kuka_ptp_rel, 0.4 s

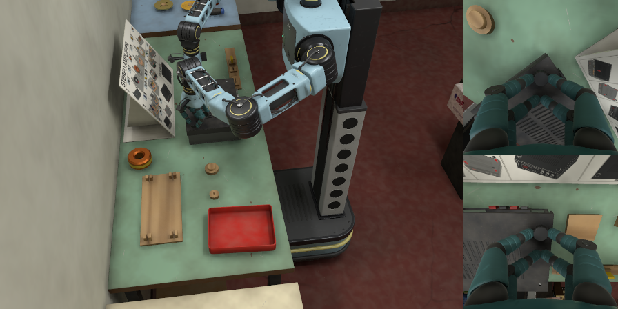R joints 83 41 -95 105 83 -83 154, 449 -134 918, 0 0 -100, 2 -100 0, 19, tips 19 -18 130, 19 18 131, -19 7 127, -19 -7 127. L joints 76 32 -85 100 78 -89 -149, 456 90 919, 0 0 -100, 81 -59 0, 19, tips 19 18 130, 19 -17 130, -19 -8 128, -19 7 127. Torso joints 722. Base. Camera 413 1321 2030, -4 -68 -73, -99 10 -4

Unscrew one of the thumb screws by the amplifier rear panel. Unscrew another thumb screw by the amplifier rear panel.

R: PTP_REL {A1 2.00, A2 1.22, A3 -2.01, A4 -1.28, A5 1.49, A6 1.16, A7 -50.82}
R: GRIP(4.5)
L: PTP_REL {A1 -1.83, A2 -1.98, A3 3.06, A4 -4.24, A5 -1.47, A6 -1.70, A7 44.34}
L: GRIP(3.8)
L: SET_thumb({thumb_x -0.1, thumb_y -1.1, thumb_z 0.0})
L: SET_index({index_x 0.0, index_y 1.6, index_z 0.0})
L: SET_middle({middle_x 0.0, middle_y 1.2, middle_z -0.4})
L: SET_ring({ring_x 0.0, ring_y -1.5, ring_z 0.0})
